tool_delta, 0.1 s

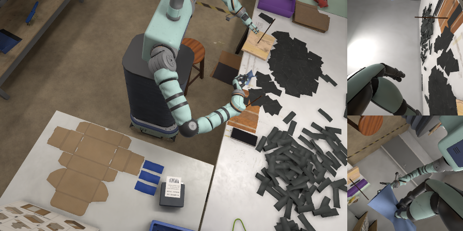R 484 952 674, 79 0 61, -61 0 79, 0, tips 12 31 106, 19 41 105, 4 40 106. L 607 1007 1097, 72 69 -4, -30 37 88, 81, tips 13 10 103, 18 -89 104, 3 -90 105. Base. Camera 1992, 9 91 41, 100 -10 0

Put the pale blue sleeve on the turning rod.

R499499500500500500500t501512496i499493497m500497498 L537480514516490512500 B500500500
